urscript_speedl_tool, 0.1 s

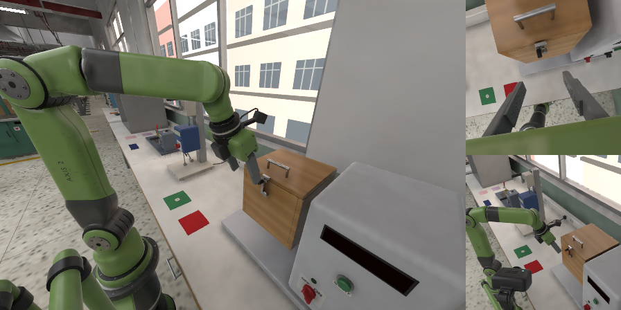R 32 223 353, 31 92 26, 64 0 -77, 70. Camera 618, 0 43 90, 100 0 0

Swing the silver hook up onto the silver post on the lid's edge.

speedl(in_tool([-0.005, 0.011, -0.025, 0.00, 0.00, 0.00]), a=5)
rq_move(83)
